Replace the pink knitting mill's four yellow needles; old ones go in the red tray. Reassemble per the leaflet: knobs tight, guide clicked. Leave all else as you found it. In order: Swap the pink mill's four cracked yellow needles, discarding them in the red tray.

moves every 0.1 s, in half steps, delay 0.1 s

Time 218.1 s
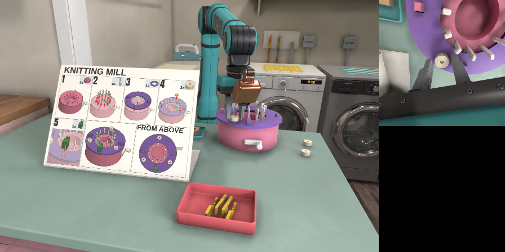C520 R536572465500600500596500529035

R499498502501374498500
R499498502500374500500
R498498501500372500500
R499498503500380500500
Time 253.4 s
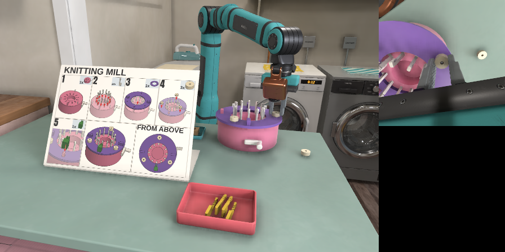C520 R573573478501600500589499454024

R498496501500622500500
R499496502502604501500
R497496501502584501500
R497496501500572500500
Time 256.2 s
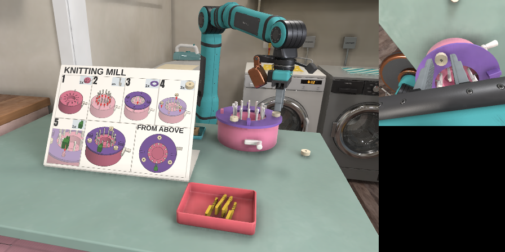C520 R574568477500600500457500410032

R539512445500398500500
R540526445500396500500
R539540446500398498500
R538550449498400498500
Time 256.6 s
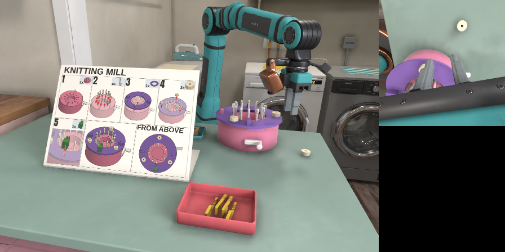C520 R581569466500600500522500402032

R536558454498406499500
R532558459498414499500
R526554467500430500500
R517546474499448499500
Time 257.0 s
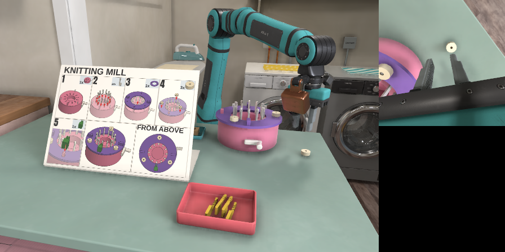C520 R588579456500600500574500433032

R510536486499470498500
R504526495499486498500
hold
hold
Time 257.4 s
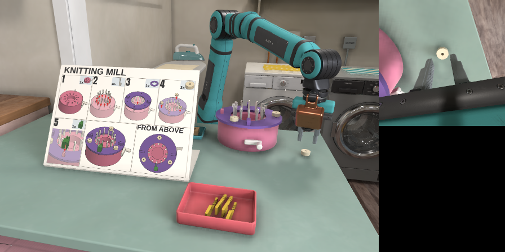C520 R591587453500600500588500453032

hold
hold
R498506501
R498514501
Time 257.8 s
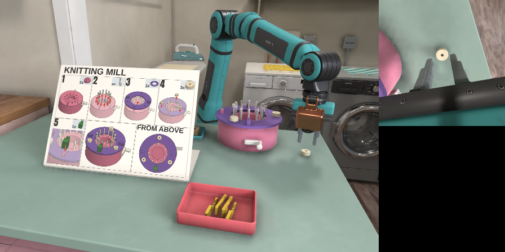C520 R591588453500600500589500454032

R500528500
R500534500
R499532503
R499522503
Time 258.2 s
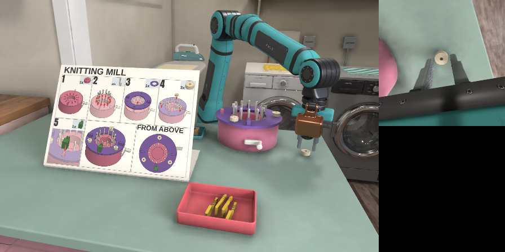C520 R591594452500600500589500454032

R499510503
hold
hold
R499496503500500500468
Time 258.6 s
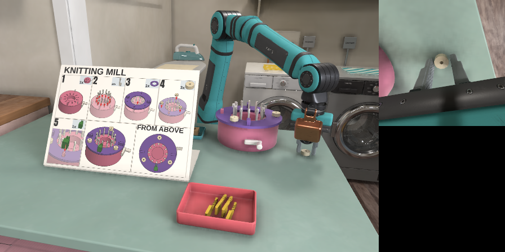C520 R591596452500600500589500453032

hold
hold
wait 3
R496484502
R496470505498496501500
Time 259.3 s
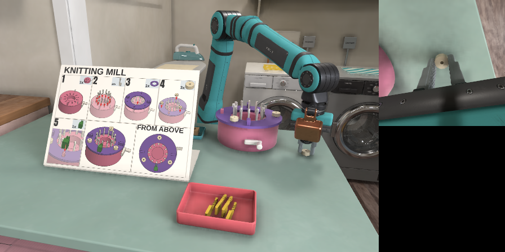C520 R591596452500600500589500454024

R489448513498480501500
R482430521500462500500
R471418532500440500500
R464414540500424500500
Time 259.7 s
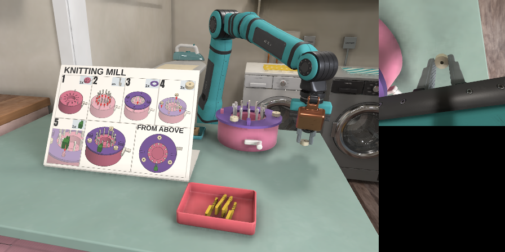C520 R589586455500600500595500468024

R459414547500414500500
R456416548500410500500
R456424548500406500500
R454434550500402500500
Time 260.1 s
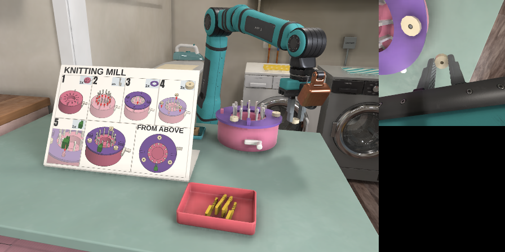C520 R582571463500600500597500523024

R450448551502398501500
R448458554502394501500
R449468557502392501500
R449476557500392500500
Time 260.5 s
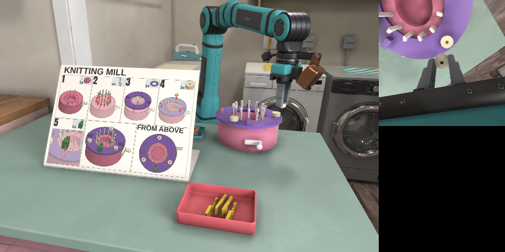C520 R573562472500600500563500578024

R449482556500392500500
R447488554500390500500
R447492554500390500500
R447496555500390500500
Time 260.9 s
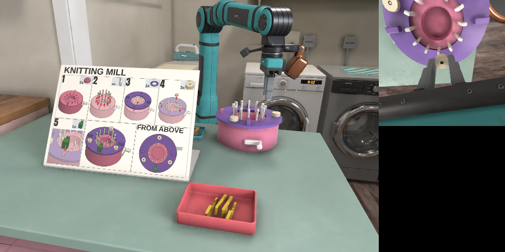C520 R565560481500600500506500600024

R449498557500390502500
R450500556501390502500
R450498555501390503500
R449498554502392501500
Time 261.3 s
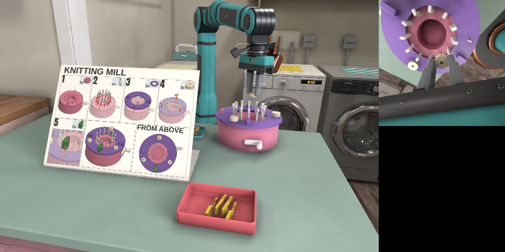C520 R556560491500600499440501580024

R451498553500398500500
R456502547500408500500
R467520536500428500500
R478536525501450502500
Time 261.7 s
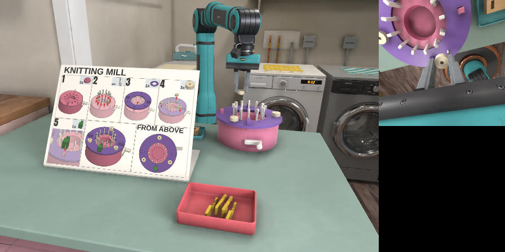C520 R546560501501600500402501520024

R488542514500474502500
R495532508
R498516504500498500500
hold
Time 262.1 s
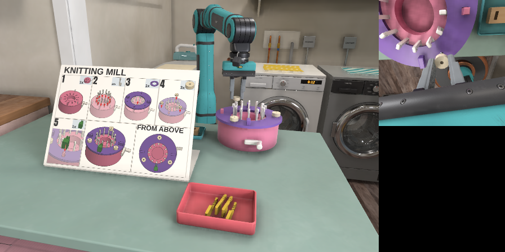C520 R543567503500600500400500503024

R500500502
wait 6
R502502502
R502506502
R502508502
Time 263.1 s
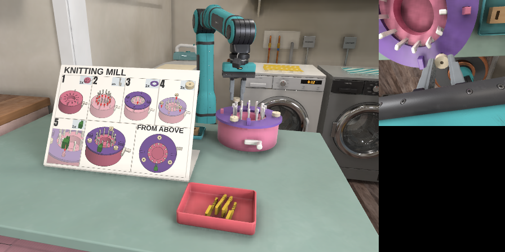C520 R543568504500600500400500503024

R500508502
R500508502
R500508502
R500508502
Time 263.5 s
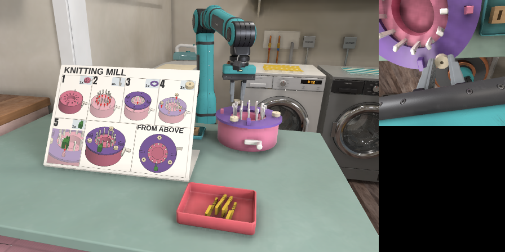C520 R544570504500600500400500503024

R500508502
R500508502
R500508502
R498506502
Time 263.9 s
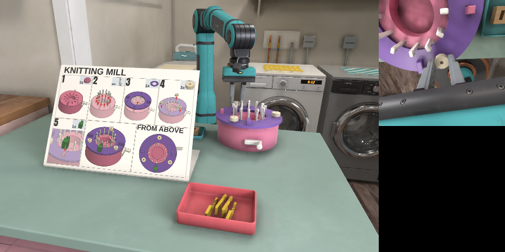C520 R544572504500600500400500503024

hold
hold
R500502500500546500500
R500502500500592500500
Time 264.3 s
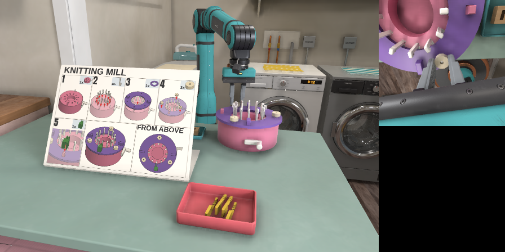C520 R544572504500600500400500504024

R500500500500624500500
R498500501500630500500
R498500501498630501500
R498500501498630501500
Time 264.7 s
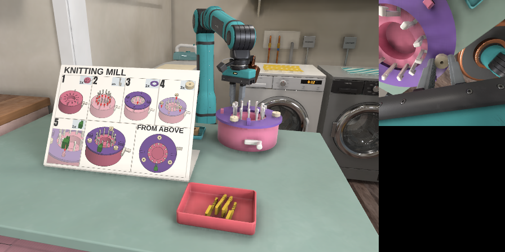C520 R544572504500600500423500564024

R499500502500630500500
R499500502500632500500
R500500500500632500500
R500500500500632500500
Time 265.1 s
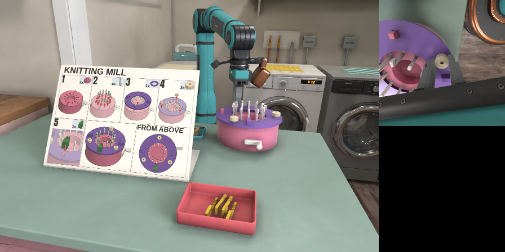C520 R544572503500600500506500600024

R500500500498630500500
R500500500498630501500
R498500501500630500500
R499500501500632500500
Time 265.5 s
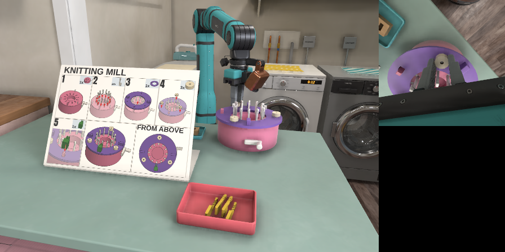C520 R544572503500600500571500570024

R499500502500632500500
R500500500500630500500
R500500500500630502500
R500500500500630502500
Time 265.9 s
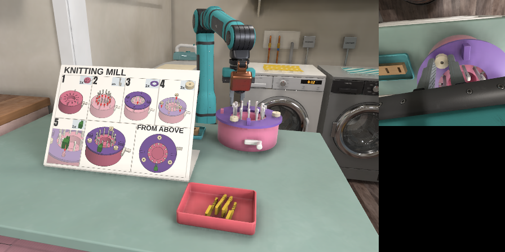C520 R544572503501600500599500484024

R500500500500632500500
R500500500500630500500
R500500500500630500500
R500502500500630500500
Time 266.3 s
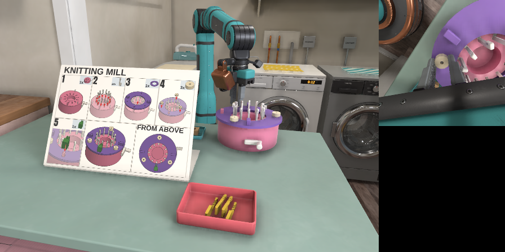C520 R544572503501600500563500422024

R500502500500632500500
R500502500500632500500
R500500500500630500500
R500500500500630500500
